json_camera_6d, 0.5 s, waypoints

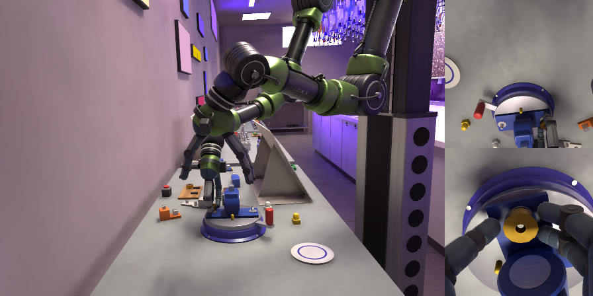R -30 170 973, 4 98 18, 19 -18 97, 32, tips 0 -25 146, 12 24 147, -12 24 147. L -13 57 705, 4 98 18, -96 -1 29, 126, tips 0 75 145, 12 -74 147, -12 -74 147. Base. Camera 415, -4 -98 -18
{"right": {"position": [-0.030, 0.170, 0.973], "rotation": [-0.982, 0.003, 0.190, 0.186, -0.179, 0.966], "gripper": 0.032, "thumb": [0.000, -0.025, 0.146], "index": [0.012, 0.024, 0.147], "middle": [-0.012, 0.024, 0.147]}, "left": {"position": [-0.013, 0.057, 0.705], "rotation": [-0.284, 0.184, -0.941, -0.958, -0.012, 0.287], "gripper": 0.126, "thumb": [0.000, 0.075, 0.145], "index": [0.012, -0.074, 0.147], "middle": [-0.012, -0.074, 0.147]}, "base": [0.000, 0.000, 0.000]}

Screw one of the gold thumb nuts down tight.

{"right": {"position": [-0.031, 0.169, 0.974], "rotation": [-0.908, 0.110, -0.405, -0.417, -0.135, 0.899], "gripper": 0.032, "thumb": [0.000, -0.025, 0.146], "index": [0.012, 0.024, 0.147], "middle": [-0.012, 0.023, 0.147]}, "left": {"position": [-0.013, 0.057, 0.705], "rotation": [-0.284, 0.184, -0.941, -0.958, -0.011, 0.287], "gripper": 0.126, "thumb": [0.000, 0.075, 0.145], "index": [0.012, -0.074, 0.147], "middle": [-0.012, -0.074, 0.147]}, "base": [0.000, 0.000, 0.000]}
